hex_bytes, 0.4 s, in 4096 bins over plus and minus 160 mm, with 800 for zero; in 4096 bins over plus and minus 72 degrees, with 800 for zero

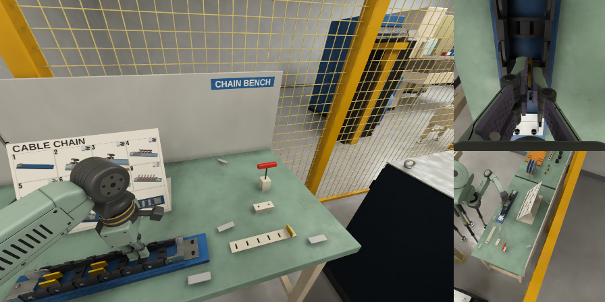R -228 446 232, 0 100 0, -25 0 97, 3. Base. Head -20 31. Camera 502, 0 52 85, 100 0 0

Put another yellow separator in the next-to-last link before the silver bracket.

800800800800800800D91800800800800800
